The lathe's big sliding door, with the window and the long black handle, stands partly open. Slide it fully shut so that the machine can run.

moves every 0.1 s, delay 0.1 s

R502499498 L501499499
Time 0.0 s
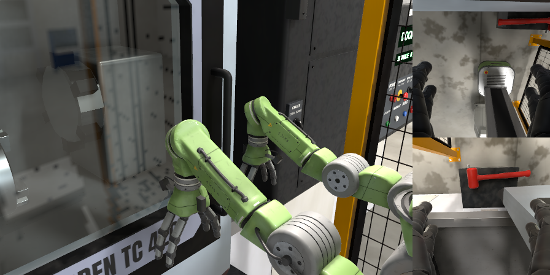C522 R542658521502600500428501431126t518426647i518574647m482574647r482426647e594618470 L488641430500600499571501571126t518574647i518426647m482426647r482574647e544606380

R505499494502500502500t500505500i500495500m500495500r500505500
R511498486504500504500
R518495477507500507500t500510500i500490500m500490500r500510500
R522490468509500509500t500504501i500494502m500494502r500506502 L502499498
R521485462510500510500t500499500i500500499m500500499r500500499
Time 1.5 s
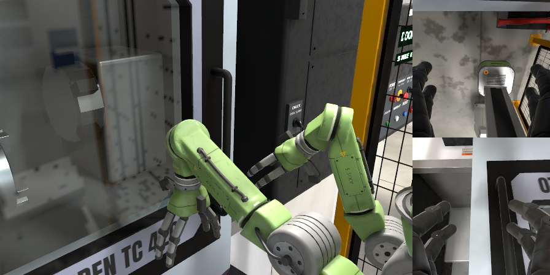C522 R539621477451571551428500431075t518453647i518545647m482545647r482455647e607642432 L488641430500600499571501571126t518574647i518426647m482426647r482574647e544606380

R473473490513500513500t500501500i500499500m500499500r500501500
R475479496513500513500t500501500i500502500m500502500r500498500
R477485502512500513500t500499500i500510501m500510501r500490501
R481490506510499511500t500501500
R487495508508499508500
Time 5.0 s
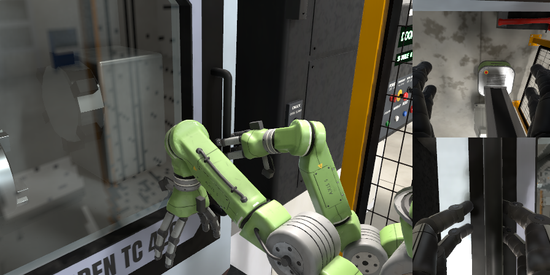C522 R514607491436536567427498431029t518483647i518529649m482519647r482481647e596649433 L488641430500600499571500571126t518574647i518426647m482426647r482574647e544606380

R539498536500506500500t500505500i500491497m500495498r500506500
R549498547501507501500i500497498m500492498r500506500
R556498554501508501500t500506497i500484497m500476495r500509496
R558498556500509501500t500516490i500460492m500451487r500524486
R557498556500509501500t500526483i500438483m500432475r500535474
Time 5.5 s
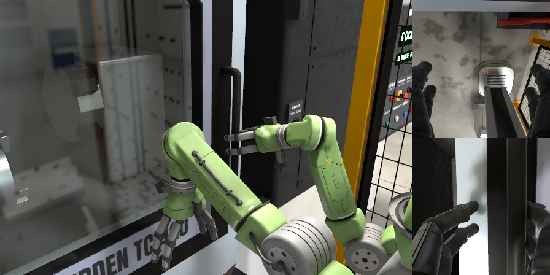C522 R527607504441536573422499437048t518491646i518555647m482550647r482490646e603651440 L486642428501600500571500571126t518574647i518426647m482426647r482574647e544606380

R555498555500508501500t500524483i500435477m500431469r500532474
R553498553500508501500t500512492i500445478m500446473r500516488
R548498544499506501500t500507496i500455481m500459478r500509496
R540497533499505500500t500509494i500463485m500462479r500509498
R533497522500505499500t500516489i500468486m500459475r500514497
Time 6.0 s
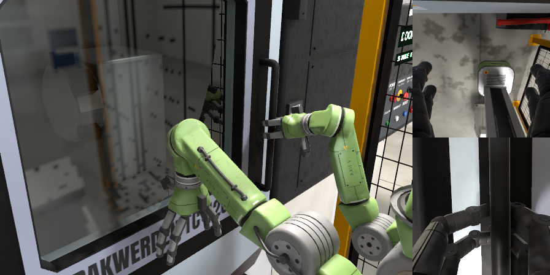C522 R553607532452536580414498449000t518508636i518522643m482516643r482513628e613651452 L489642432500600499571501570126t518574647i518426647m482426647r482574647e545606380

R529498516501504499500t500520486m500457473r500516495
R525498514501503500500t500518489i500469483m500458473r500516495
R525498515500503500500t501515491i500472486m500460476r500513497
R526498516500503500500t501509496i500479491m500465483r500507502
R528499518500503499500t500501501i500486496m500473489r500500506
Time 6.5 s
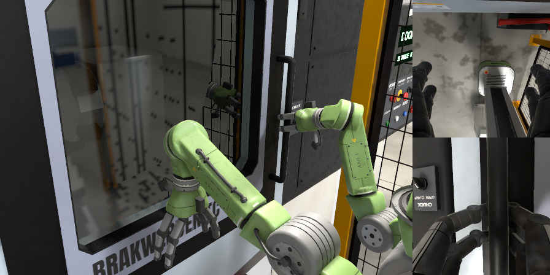C522 R566607544458536583410498455000t518511638i518520644m482517647r482515631e618651458 L487642429500600499571500571126t518574647i518426647m482426647r482574647e544606379

R529499519500503499500t500496503i500492498m500479492r500494508
R530499520500503500500t500478508i500485502m500488498r500475513
R528499519i500480501m500486497
R525499517i500477500m500484497
R521498514i500473496m500482496r500493502
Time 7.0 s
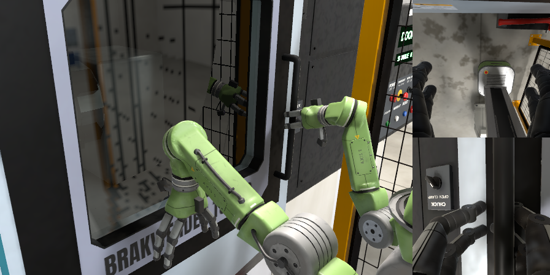C522 R573607551462536585409499460014t518495645i518526649m482520648r482497645e621650461 L487642430500600499571500570126t518574647i518426647m482426647r482574647e544606380

R518498510i500472494m500484496
R515498507i500474493m500487496
R516498507i500475492
R517498508i500474490 L504498499
Ri500473489
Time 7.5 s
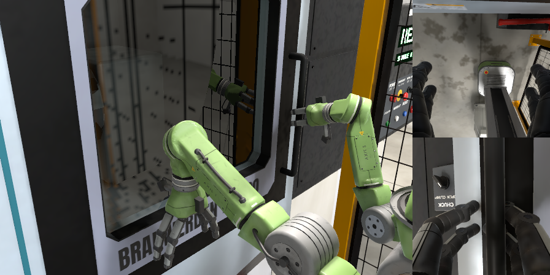C522 R577607555461537585409498459010t519491647i518517650m482509647r482490647e624649464 L487642429501600499571500571126t518574647i518426647m482426647r482574647e544606379

R516499507i500472488
Ri500472488 L507497503
Rt500498500i500473487m500493497r500499500
R512498500t500493500i500479489m500499498r500493500 L505498501
R507498493t500488500i500486490m500507498r500488500
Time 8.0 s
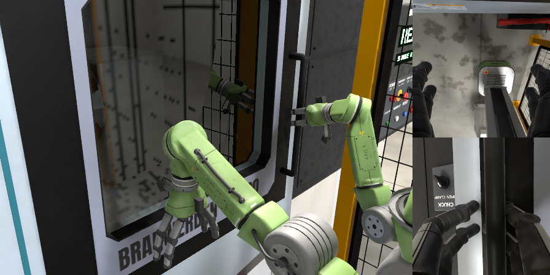C522 R577607555461536585409498459009t519490647i518515649m482509646r482490647e624649464 L487642429501600499571500571126t518574647i518426647m482426647r482574647e544606380

R504497485t500484500i500494492m500516499r500483500
R502497477t500483500i500502494m500525500r500482500
R503495470t500482500i500509495m500525501r500481500
R506493467t500482500i500515496m500522501r500481500
R510495466t500482500i500519498m500519501r500481500 L500498493
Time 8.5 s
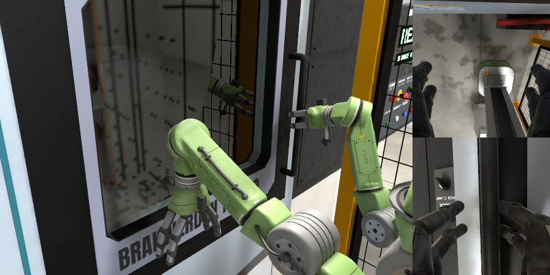C522 R578608551462536585408498461043t519467647i518527645m482531645r482468647e623651460 L488642432500600498571501571126t518574647i518426647m482426647r482574647e545606379

R512500468t500483500i500527503m500519501r500481500
R514503468t500483499i500527503m500519500r500482499
R517503467t500482500i500524503m500518500r500482500
R517501468t500483500i500521501m500518500r500482500
R516499470t500487500i500514500m500513500r500486500
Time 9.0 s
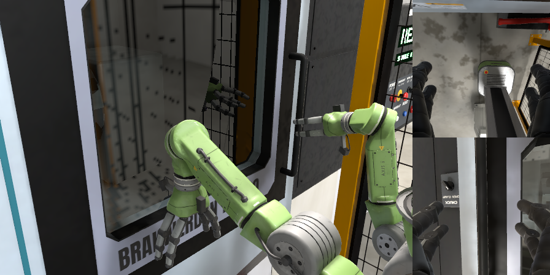C522 R584607531461535585409498459105t519439647i518560647m482561647r482440647e626655451 L488642430500600499571501571126t518574647i518426647m482426647r482574647e544606380

R514498474
R510498479
R505499488
hold
hold
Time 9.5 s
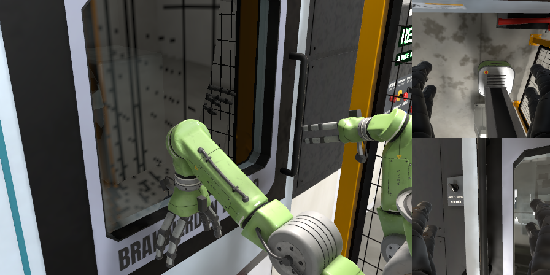C522 R590606520461536585409498459126t519425647i518574647m482574647r482425647e629657446 L488641430500600499571501571126t518574647i518426647m482426647r482574647e544606380

hold
hold
hold
R501499498
hold
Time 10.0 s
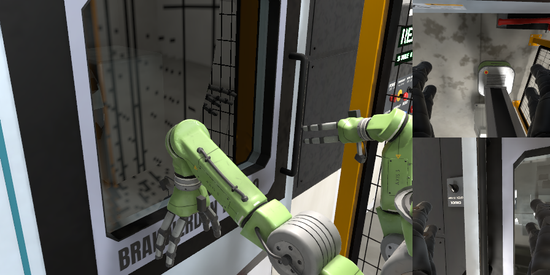C522 R590607520461536585409498459126t519425647i518574647m482574647r482426647e629657446 L488641430500600499571501571126t518574647i518426647m482426647r482574647e544606380

hold
hold
hold
hold
hold
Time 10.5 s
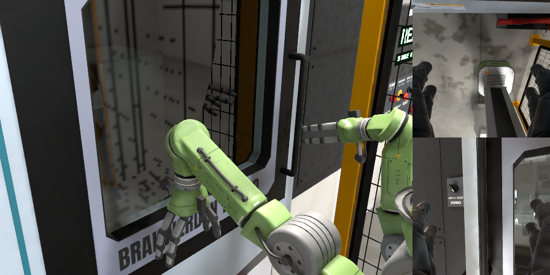C522 R590607520461536585409498459126t519425647i518574647m482574647r482426647e629657446 L488641430500600499571501571126t518574647i518426647m482426647r482574647e544606380

hold
hold
hold
hold
hold
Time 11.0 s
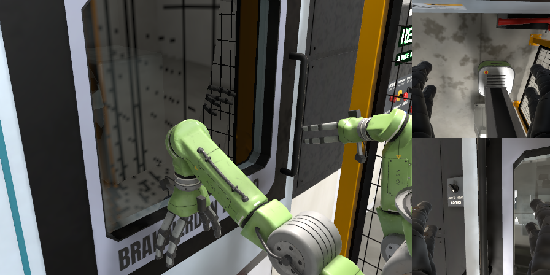C522 R590607520461536585409498459126t519425647i518574647m482574647r482426647e629657446 L488641430500600499571501571126t518574647i518426647m482426647r482574647e544606380

done
